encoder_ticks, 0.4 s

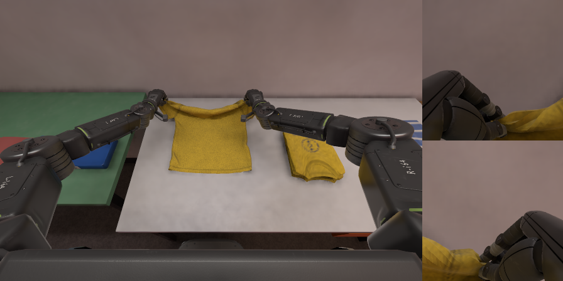R joints 72 33 -105 72 -22 -34 118, 719 -162 939, 60 9 -79, 78 11 61, 0, tips 12 32 104, 19 43 106, 4 44 108, -11 39 103, -23 40 92. L joints 61 38 -85 68 -26 -22 107, 724 214 934, 60 -11 -80, -79 13 -61, 0, tips 13 -33 104, 19 -42 106, 3 -40 105, -10 -39 102, -23 -40 92. Torso joints 792. Base. Head 0 54. Camera 128 0 1452, 58 0 -82, 0 -100 0
2868,2424,855,2863,1794,1660,3391,0,12,32,104,19,43,106,4,44,108,-11,39,103,-23,40,92,2741,2482,1080,2822,1748,1800,3264,0,13,-33,104,19,-42,106,3,-40,105,-10,-39,102,-23,-40,92,792,0,0,2048,2049,2667

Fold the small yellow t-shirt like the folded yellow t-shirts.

2802,2325,910,2646,1674,1756,3482,0,20,75,73,14,15,89,5,26,96,-11,39,102,-23,40,92,2666,2349,1250,2587,1511,1929,3351,0,20,-75,73,13,-15,88,5,-27,97,-10,-39,102,-23,-40,92,792,0,0,2048,2049,2667
